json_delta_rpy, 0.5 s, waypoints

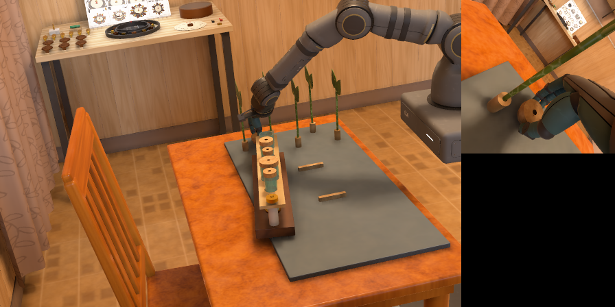R 545 -282 40, -5 -8 -100, 16 -98 7, 34, tips 13 11 104, 17 59 106, 3 58 105. Base. Camera 752 1483 845, -6 -90 -43, -99 12 -11

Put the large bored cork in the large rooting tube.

{"arm": {"position": {"x": -0.4, "y": 3.7, "z": 18.9}, "grip": 0.24, "thumb": {"thumb_x": 0.9, "thumb_y": 11.8, "thumb_z": -1.9}, "index": {"index_x": -0.3, "index_y": -8.1, "index_z": -1.7}, "middle": {"middle_x": 0.2, "middle_y": -3.8, "middle_z": -1.0}}, "base": {"forward": 0.2, "left": 0.1, "turn_left": 0.0}}
